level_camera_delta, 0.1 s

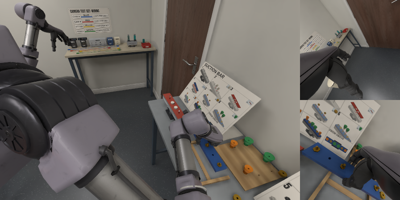R 256 543 387, -1 100 9, 97 -1 25, 44, tips 15 17 124, 23 76 126, 5 76 126, -12 43 55, -28 40 51. L -555 277 895, 0 100 0, -35 0 -94, 96, tips 15 12 123, 26 -105 124, 5 -106 125, -16 -106 122, -40 -102 103. Base. Camera 623, 0 62 79, 100 -1 0

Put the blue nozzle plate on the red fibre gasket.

R491464518500500500485t504535490i499482496m500482494r500500500l500500500 L500500501500500500500 B500500500
